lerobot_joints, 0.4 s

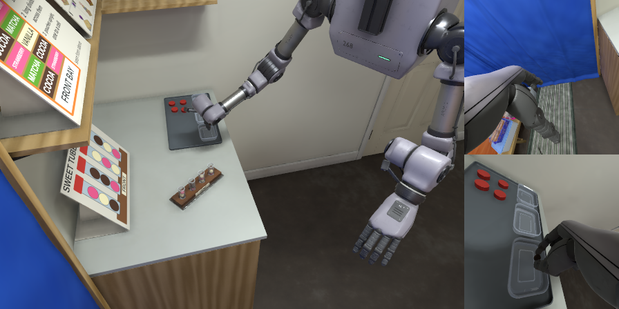R joints 0 26 68 5 -99 142, 259 -563 50, 0 0 -100, -87 -50 0, 2, tips 14 34 125, 22 60 126, 5 44 67, -12 41 59, -27 39 54. L joints 4 14 127 11 -93 8, 457 313 314, 0 0 -100, -100 0 0, 96, tips 15 12 123, 26 -105 124, 5 -106 125, -16 -106 122, -40 -102 103. Torso joints 779. Base. Camera 1023 394 1040, -50 -52 -70, -72 69 0
{"right_j1.pos": -0.2, "right_j2.pos": 26.3, "right_j3.pos": 67.8, "right_j4.pos": 4.8, "right_j5.pos": -98.9, "right_j6.pos": 142.3, "right_grip.pos": 3, "right_thumb_x.pos": 14.1, "right_thumb_y.pos": 34.2, "right_thumb_z.pos": 124.5, "right_index_x.pos": 21.6, "right_index_y.pos": 59.8, "right_index_z.pos": 126.0, "right_middle_x.pos": 5.0, "right_middle_y.pos": 43.6, "right_middle_z.pos": 66.9, "right_ring_x.pos": -11.5, "right_ring_y.pos": 41.1, "right_ring_z.pos": 59.5, "right_little_x.pos": -27.4, "right_little_y.pos": 38.8, "right_little_z.pos": 54.1, "left_j1.pos": 3.6, "left_j2.pos": 13.6, "left_j3.pos": 127.1, "left_j4.pos": 11.4, "left_j5.pos": -92.9, "left_j6.pos": 8.2, "left_grip.pos": 100, "left_thumb_x.pos": 15.0, "left_thumb_y.pos": 12.0, "left_thumb_z.pos": 123.1, "left_index_x.pos": 25.9, "left_index_y.pos": -105.4, "left_index_z.pos": 124.4, "left_middle_x.pos": 5.0, "left_middle_y.pos": -106.2, "left_middle_z.pos": 125.3, "left_ring_x.pos": -16.1, "left_ring_y.pos": -106.3, "left_ring_z.pos": 121.7, "left_little_x.pos": -39.7, "left_little_y.pos": -102.0, "left_little_z.pos": 103.2, "t1.pos": 779.2, "forward.pos": 0.0, "left.pos": 0.0, "turn_left.pos": 0.0}

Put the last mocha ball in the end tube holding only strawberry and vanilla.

{"right_j1.pos": -0.7, "right_j2.pos": 26.3, "right_j3.pos": 69.6, "right_j4.pos": 4.7, "right_j5.pos": -100.1, "right_j6.pos": 142.1, "right_grip.pos": 0, "right_thumb_x.pos": 15.8, "right_thumb_y.pos": 40.2, "right_thumb_z.pos": 123.1, "right_index_x.pos": 20.6, "right_index_y.pos": 53.1, "right_index_z.pos": 124.0, "right_middle_x.pos": 5.0, "right_middle_y.pos": 43.6, "right_middle_z.pos": 66.8, "right_ring_x.pos": -11.4, "right_ring_y.pos": 41.1, "right_ring_z.pos": 59.4, "right_little_x.pos": -27.2, "right_little_y.pos": 38.8, "right_little_z.pos": 54.0, "left_j1.pos": 3.6, "left_j2.pos": 13.6, "left_j3.pos": 127.1, "left_j4.pos": 11.3, "left_j5.pos": -92.9, "left_j6.pos": 8.2, "left_grip.pos": 100, "left_thumb_x.pos": 15.0, "left_thumb_y.pos": 11.9, "left_thumb_z.pos": 123.1, "left_index_x.pos": 25.9, "left_index_y.pos": -105.4, "left_index_z.pos": 124.4, "left_middle_x.pos": 5.0, "left_middle_y.pos": -106.2, "left_middle_z.pos": 125.3, "left_ring_x.pos": -16.1, "left_ring_y.pos": -106.3, "left_ring_z.pos": 121.7, "left_little_x.pos": -39.7, "left_little_y.pos": -102.0, "left_little_z.pos": 103.2, "t1.pos": 779.2, "forward.pos": 0.0, "left.pos": -0.1, "turn_left.pos": 0.0}
